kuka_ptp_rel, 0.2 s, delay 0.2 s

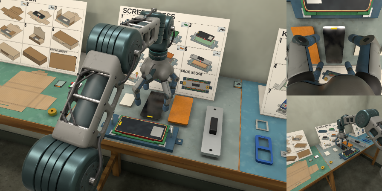R joints -10 -1 47 62 0 71 -51, 713 120 48, -1 0 -100, 47 88 0, 117, tips 0 -68 158, 68 0 157, 0 68 157, -68 0 157. Torso joints 505. Camera 21 -275 647, 67 43 -60, 55 -83 2

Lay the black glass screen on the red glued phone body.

PTP_REL {A1 0.00, A2 -0.01, A3 -0.04, A4 0.05, A5 0.01, A6 -0.02, A7 0.00}
GRIP(117.2)
